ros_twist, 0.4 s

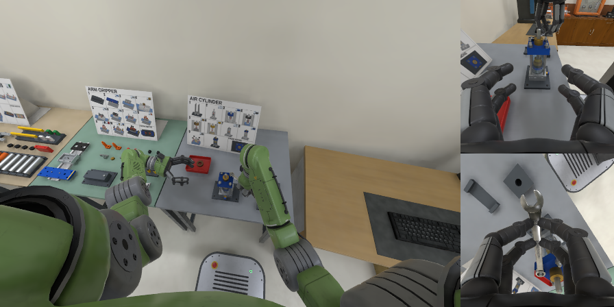R 422 -22 155, 2 0 -100, -77 64 -1, 4, tips 18 -12 146, 18 8 145, -18 9 145, -18 -9 145. L 462 258 159, 0 -97 -26, -100 0 0, 72, tips 18 44 147, 18 -44 147, -18 -43 147, -18 44 146. Base. Camera 109 11 842, 58 8 -81, 14 -99 0

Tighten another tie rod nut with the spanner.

right_twist: {linear: {x: -0.008, y: 0.010, z: 0.000}, angular: {x: 0.01, y: 0.00, z: -0.13}}
right_gripper: {position: 0.000}
right_thumb: {thumb_x: 0.000, thumb_y: 0.000, thumb_z: 0.000}
right_index: {index_x: 0.000, index_y: 0.000, index_z: 0.000}
right_middle: {middle_x: 0.000, middle_y: 0.000, middle_z: 0.000}
right_ring: {ring_x: 0.000, ring_y: 0.000, ring_z: 0.000}
left_twist: {linear: {x: 0.000, y: 0.000, z: 0.000}, angular: {x: 0.00, y: 0.00, z: 0.00}}
left_gripper: {position: 0.072}
left_thumb: {thumb_x: 0.000, thumb_y: 0.000, thumb_z: 0.000}
left_index: {index_x: 0.000, index_y: 0.000, index_z: 0.000}
left_middle: {middle_x: 0.000, middle_y: 0.000, middle_z: 0.000}
left_ring: {ring_x: 0.000, ring_y: 0.000, ring_z: 0.000}
cmd_vel: {linear: {x: 0.000, y: 0.000}, angular: {z: 0.000}}
